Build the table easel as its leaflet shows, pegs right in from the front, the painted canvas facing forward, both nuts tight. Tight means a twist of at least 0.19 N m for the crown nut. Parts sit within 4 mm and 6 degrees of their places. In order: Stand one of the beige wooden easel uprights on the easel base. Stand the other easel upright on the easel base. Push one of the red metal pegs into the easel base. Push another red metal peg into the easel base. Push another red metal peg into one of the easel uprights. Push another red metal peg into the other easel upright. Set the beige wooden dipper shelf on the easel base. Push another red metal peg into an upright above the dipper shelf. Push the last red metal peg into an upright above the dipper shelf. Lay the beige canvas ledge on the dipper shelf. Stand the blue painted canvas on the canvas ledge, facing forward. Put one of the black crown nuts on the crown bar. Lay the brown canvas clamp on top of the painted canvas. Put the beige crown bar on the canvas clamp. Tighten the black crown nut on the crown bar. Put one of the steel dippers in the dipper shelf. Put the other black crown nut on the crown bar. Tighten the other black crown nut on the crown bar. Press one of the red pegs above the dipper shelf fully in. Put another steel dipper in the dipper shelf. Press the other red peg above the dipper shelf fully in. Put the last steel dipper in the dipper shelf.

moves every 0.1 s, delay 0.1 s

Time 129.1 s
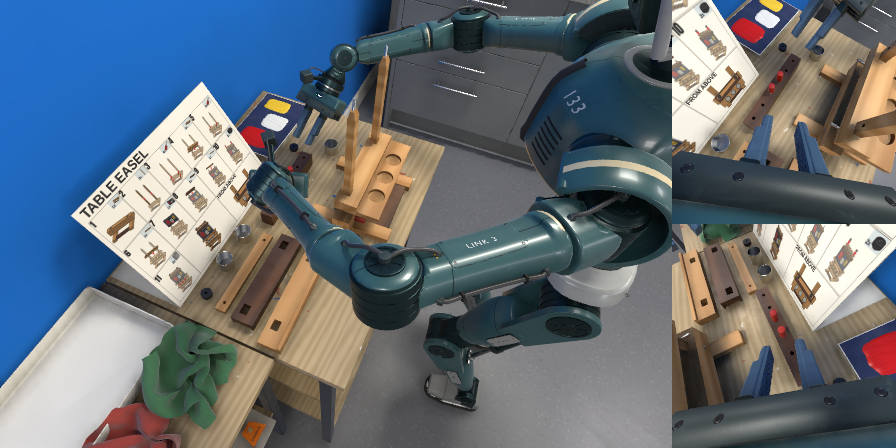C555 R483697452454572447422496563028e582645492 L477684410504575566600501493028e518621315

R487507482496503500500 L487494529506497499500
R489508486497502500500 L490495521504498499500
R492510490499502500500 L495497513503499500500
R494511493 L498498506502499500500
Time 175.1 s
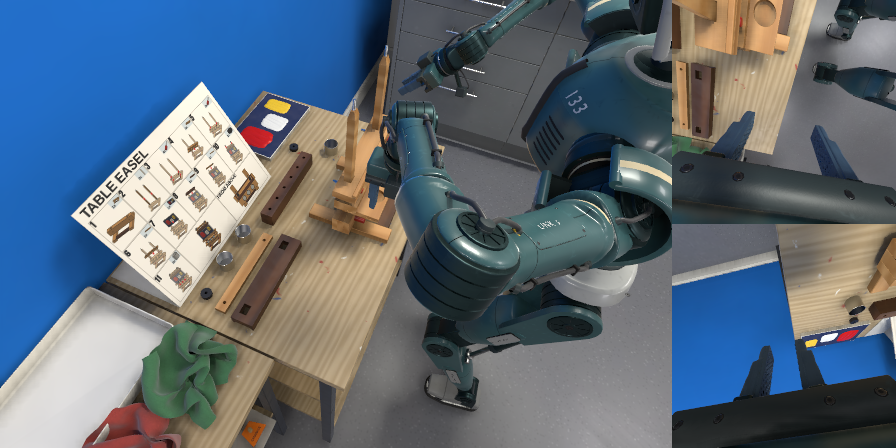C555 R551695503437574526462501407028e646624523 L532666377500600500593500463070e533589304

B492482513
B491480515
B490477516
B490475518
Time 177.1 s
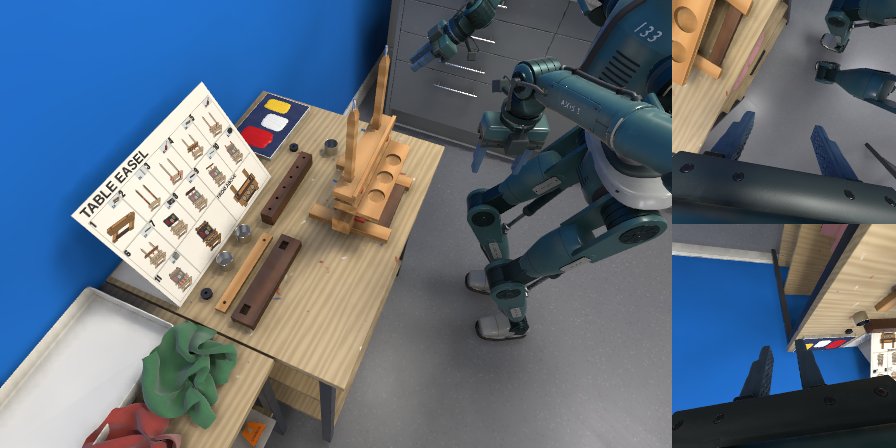C555 R560695529432574503497501400028e642624580 L585666404499600500600501497070e611589336

B485464527
B485465526
B486466525
B487468523
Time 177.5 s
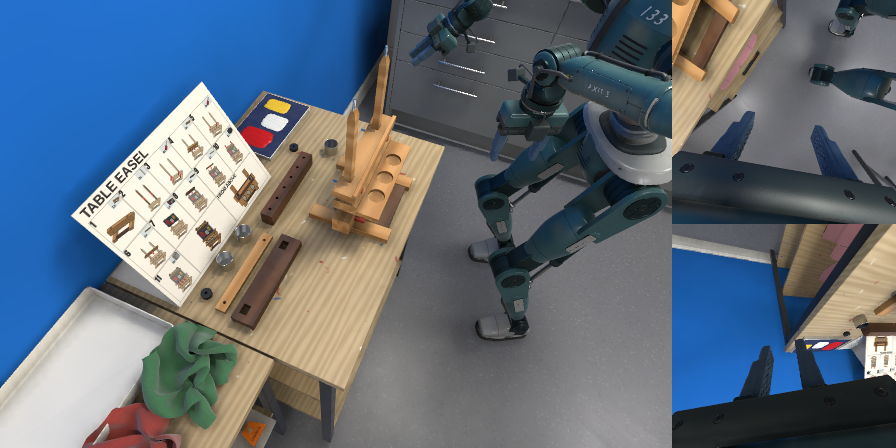C555 R561695536432574496506501400028e637624596 L597666414499600500600501506070e631589350

B488470522
B488472520
B489475519
B490477517
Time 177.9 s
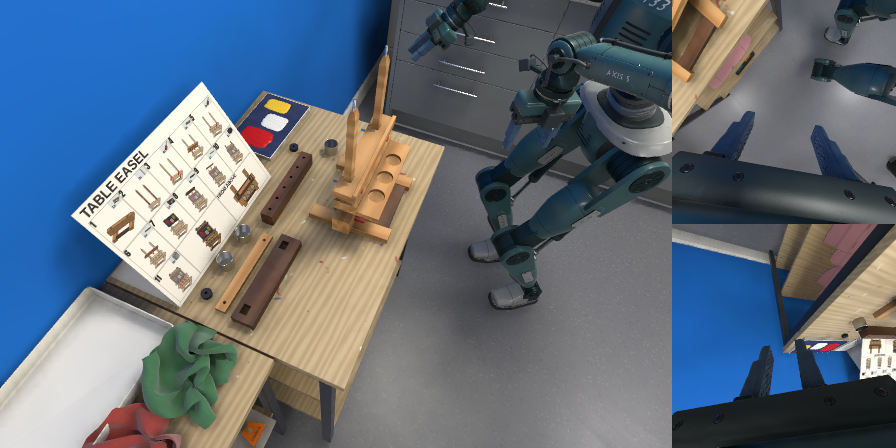C555 R561695541433574493512500401028e635624603 L604666421499600500599501512070e640589358

B492480515
B493483512
B494486511
B495488509
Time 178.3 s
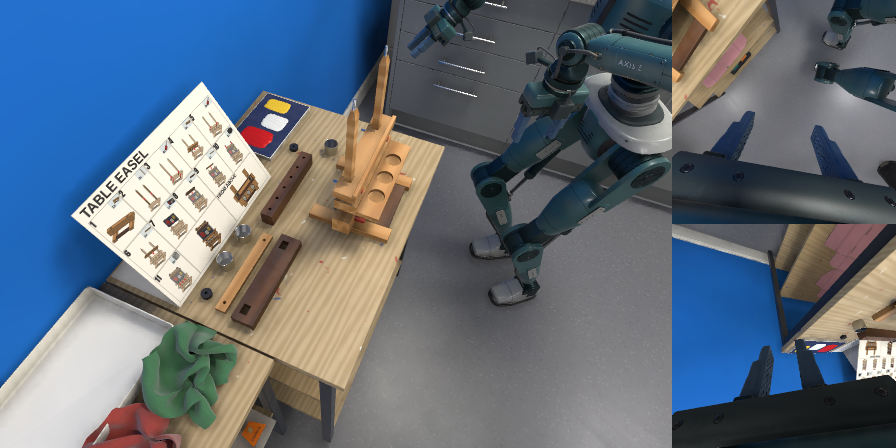C555 R561695545433574489516500401028e632624610 L610666427499600500599501516070e648589365

B496491507
B497494504
hold
B500498502
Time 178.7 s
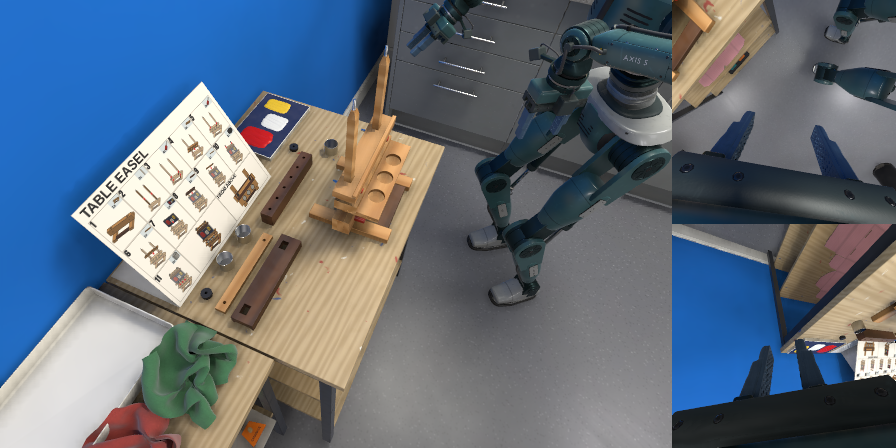C555 R561695546433574488518500402028e630624614 L612666429500600500598501518070e652589369

B501496506
B502492512
B502488517
B503484522
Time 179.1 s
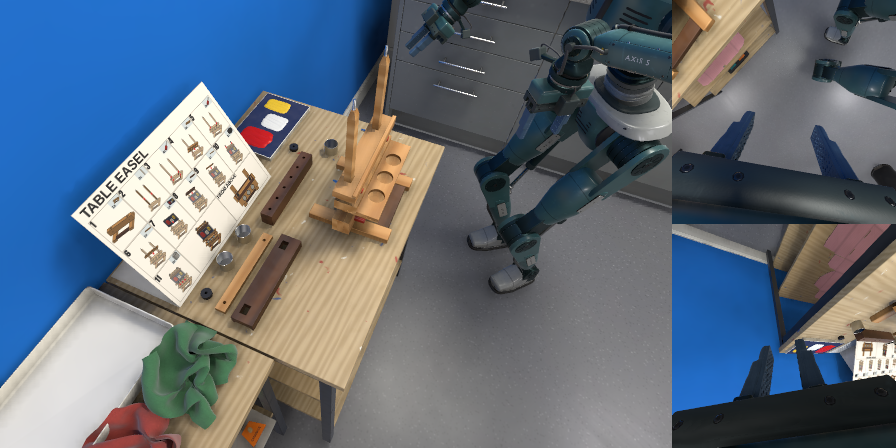C555 R559695546434574487520501402028e627624614 L613666429499600500598501520070e654589370

B504481527
B505478532
B505475537
B506472541
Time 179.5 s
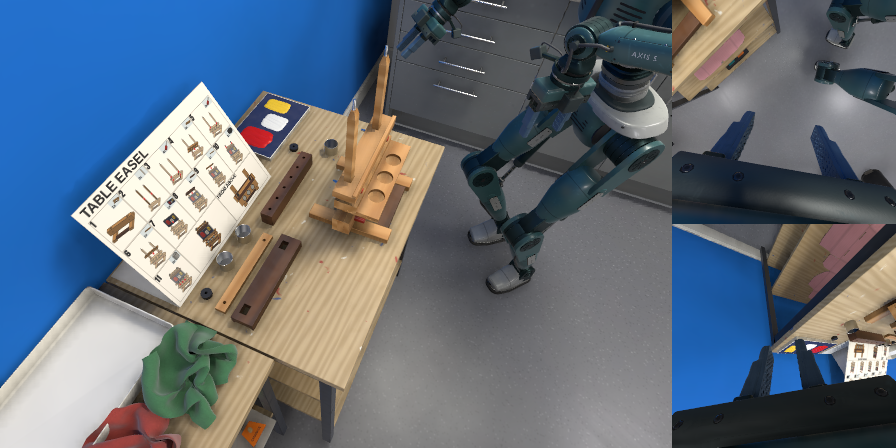C555 R552695543435574482528501404028e614624616 L615666431500600500596501528070e660589375

B507470544
B507468548
B507466551
B508464553
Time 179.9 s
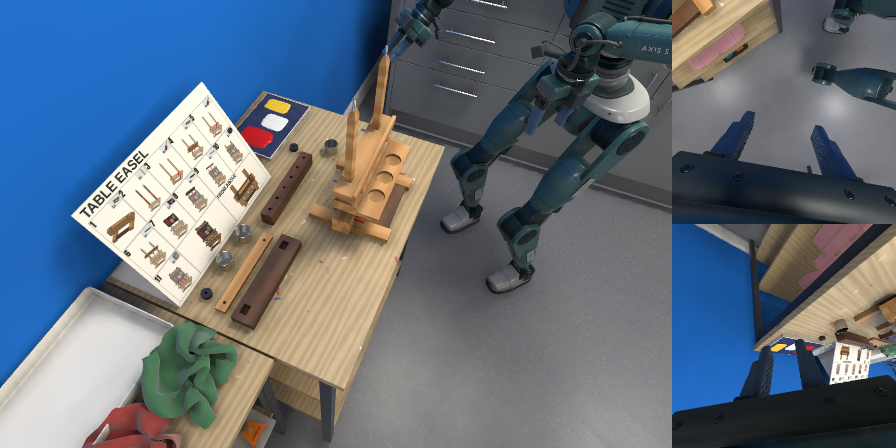C555 R541695536438574473540501408028e593624618 L618666434500600500591501540070e671589384

B509463554
B509462555
B509461556
B509461557
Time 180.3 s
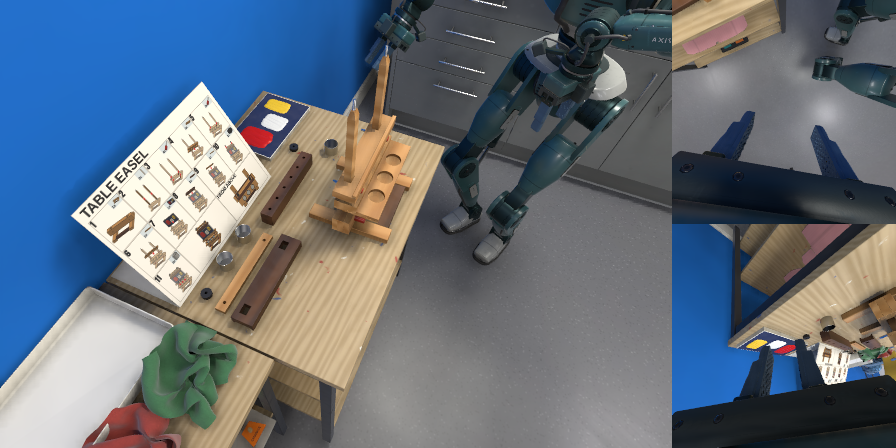C555 R529695527443574463555500416028e567624615 L621666439500600500584501555070e681589398

B509462556
B509463555
B508464553
B508465551
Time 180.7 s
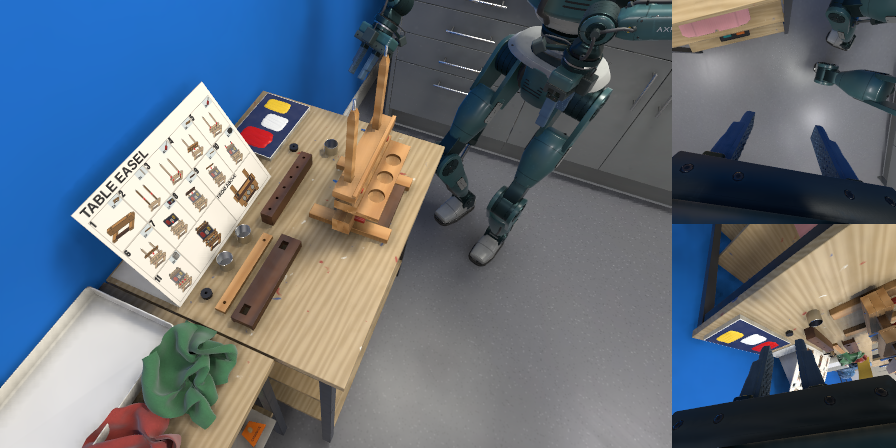C555 R518695515450574454568500427028e540624608 L624666443500600500573501568070e690589414

B508467549
B507469546
B506471542
B505474538
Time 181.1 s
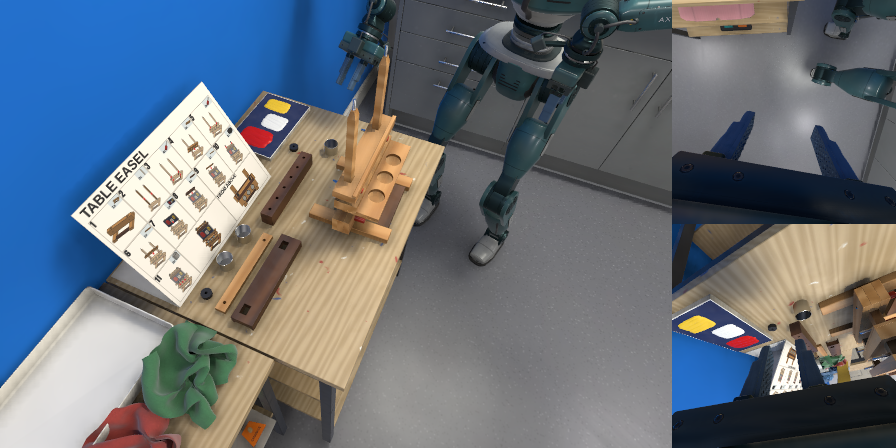C555 R509695501459574447579500439028e514624596 L626666448500600500561500579070e696589432

B505477534
B504480530
B504483525
B503487519
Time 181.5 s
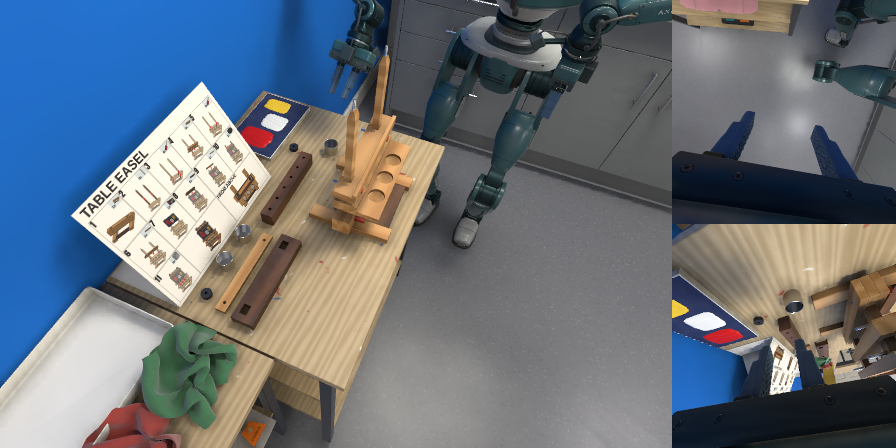C555 R505695493463574443584500446028e504624590 L626666451500600500554500584070e698589439

B502491513
B501494508
hold
hold
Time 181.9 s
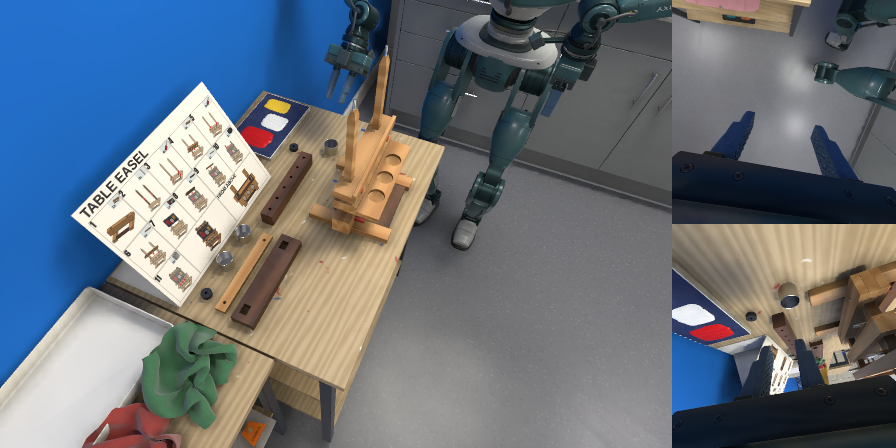C555 R504695489466574442587500450028e498624586 L626666453500600500550500587070e698589444

hold
hold
hold
Re501506504
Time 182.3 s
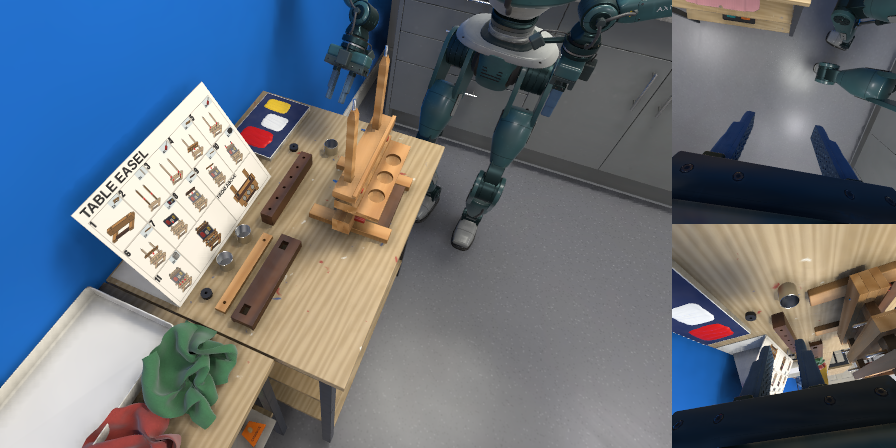C555 R504695489466574442587500450028e498624586 L626666453500600500550500587070e698589444

Re502511506
Re502510506
Re503510505
hold
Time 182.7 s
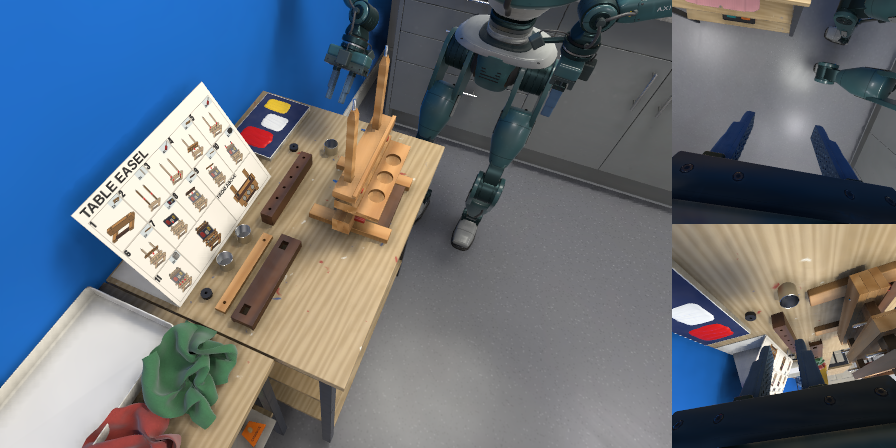C555 R504695489466574441587500450028e498629588 L626666453500600500550501587070e698589444

Re502509504
Re503512505
Re503511505
Re503509504
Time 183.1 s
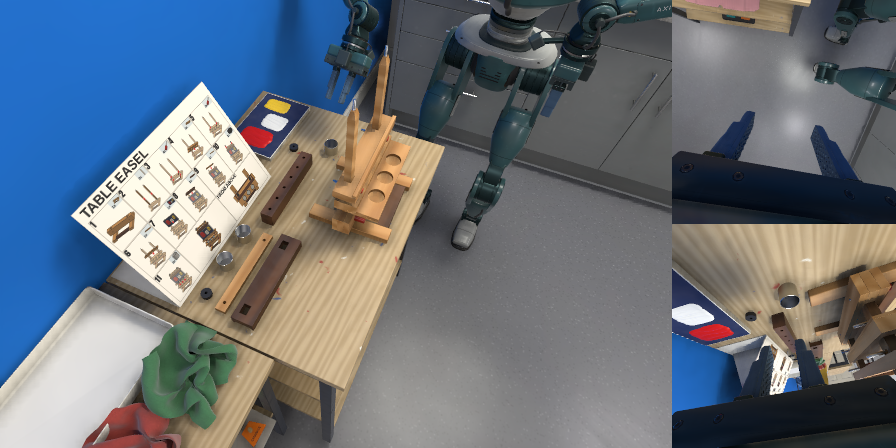C555 R504695489466574442587500450028e499632589 L626666453500600500550500587070e698590444

Re503510504
Re503510504
Re503511504
Re504511503
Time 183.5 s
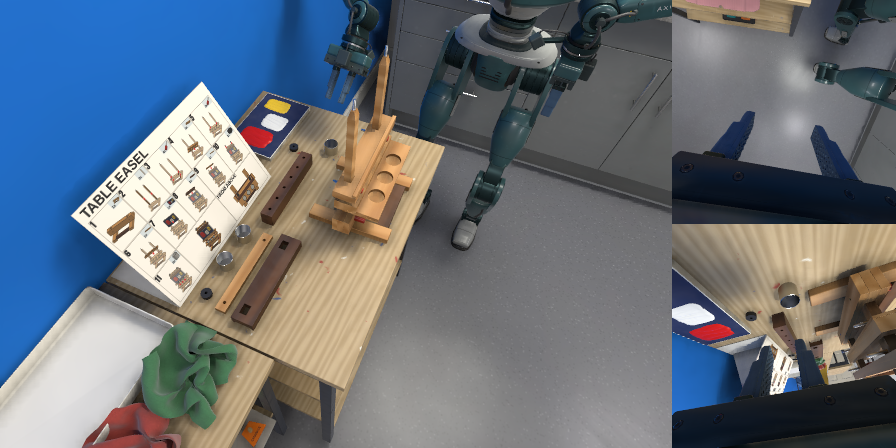C555 R504695489466574442587501450028e500636591 L626666453500600500550500587070e698590444

hold
hold
hold
hold
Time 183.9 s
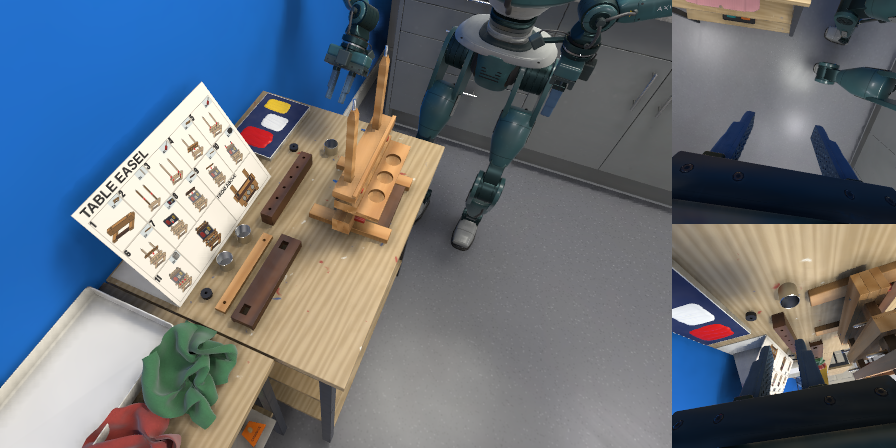C555 R504695489466574442587501450028e501639592 L626666453500600500550500587070e698589444

R499500500499502499505
R497500500498504497500
R495500500497507494500
R493500501495510491500
